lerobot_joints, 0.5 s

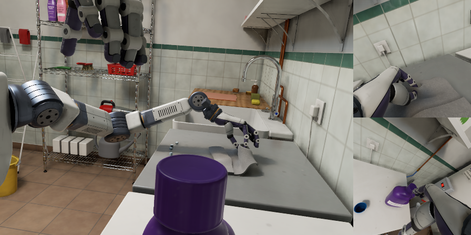R joints 125 0 -74 64 -99 104 -118, 537 72 1220, 0 0 -100, 100 0 0, 96, tips 15 -12 123, 21 106 124, 4 106 125, -13 107 122, -28 104 102. L joints -29 61 63 80 77 -57 3, 404 761 905, 46 -10 -88, -73 -60 -31, 22, tips 15 -41 123, 23 -56 126, 4 -100 126, -12 -100 121, -28 -99 105. Torso joints 558. Base. Camera 803 -118 1228, -60 76 -24, 77 63 7
{"right_j1.pos": 124.9, "right_j2.pos": 0.5, "right_j3.pos": -73.6, "right_j4.pos": 63.8, "right_j5.pos": -99.3, "right_j6.pos": 103.7, "right_j7.pos": -118.1, "right_grip.pos": 100, "right_thumb_x.pos": 15.0, "right_thumb_y.pos": -12.0, "right_thumb_z.pos": 123.1, "right_index_x.pos": 21.1, "right_index_y.pos": 105.6, "right_index_z.pos": 124.2, "right_middle_x.pos": 4.0, "right_middle_y.pos": 106.2, "right_middle_z.pos": 125.3, "right_ring_x.pos": -12.5, "right_ring_y.pos": 106.7, "right_ring_z.pos": 121.6, "right_little_x.pos": -28.1, "right_little_y.pos": 104.4, "right_little_z.pos": 102.2, "left_j1.pos": -29.4, "left_j2.pos": 61.3, "left_j3.pos": 63.3, "left_j4.pos": 80.4, "left_j5.pos": 77.3, "left_j6.pos": -56.7, "left_j7.pos": 3.2, "left_grip.pos": 23, "left_thumb_x.pos": 15.2, "left_thumb_y.pos": -40.6, "left_thumb_z.pos": 123.2, "left_index_x.pos": 23.2, "left_index_y.pos": -55.6, "left_index_z.pos": 126.1, "left_middle_x.pos": 4.0, "left_middle_y.pos": -99.6, "left_middle_z.pos": 125.6, "left_ring_x.pos": -12.5, "left_ring_y.pos": -100.5, "left_ring_z.pos": 121.4, "left_little_x.pos": -27.8, "left_little_y.pos": -98.7, "left_little_z.pos": 105.3, "t1.pos": 558.4, "forward.pos": 0.0, "left.pos": 0.0, "turn_left.pos": 0.0}

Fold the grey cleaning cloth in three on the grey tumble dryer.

{"right_j1.pos": 124.9, "right_j2.pos": 0.5, "right_j3.pos": -73.6, "right_j4.pos": 63.8, "right_j5.pos": -99.3, "right_j6.pos": 103.7, "right_j7.pos": -118.1, "right_grip.pos": 100, "right_thumb_x.pos": 14.9, "right_thumb_y.pos": -11.9, "right_thumb_z.pos": 123.1, "right_index_x.pos": 21.1, "right_index_y.pos": 105.6, "right_index_z.pos": 124.2, "right_middle_x.pos": 3.9, "right_middle_y.pos": 106.2, "right_middle_z.pos": 125.3, "right_ring_x.pos": -12.6, "right_ring_y.pos": 106.7, "right_ring_z.pos": 121.6, "right_little_x.pos": -28.1, "right_little_y.pos": 104.4, "right_little_z.pos": 102.2, "left_j1.pos": -23.0, "left_j2.pos": 66.2, "left_j3.pos": 59.2, "left_j4.pos": 65.4, "left_j5.pos": 92.4, "left_j6.pos": -65.0, "left_j7.pos": -2.7, "left_grip.pos": 7, "left_thumb_x.pos": 17.3, "left_thumb_y.pos": -58.6, "left_thumb_z.pos": 115.5, "left_index_x.pos": 20.5, "left_index_y.pos": -41.4, "left_index_z.pos": 120.3, "left_middle_x.pos": 4.1, "left_middle_y.pos": -99.8, "left_middle_z.pos": 125.6, "left_ring_x.pos": -12.4, "left_ring_y.pos": -100.6, "left_ring_z.pos": 121.4, "left_little_x.pos": -27.4, "left_little_y.pos": -100.2, "left_little_z.pos": 104.5, "t1.pos": 558.4, "forward.pos": -0.1, "left.pos": -0.1, "turn_left.pos": 0.0}
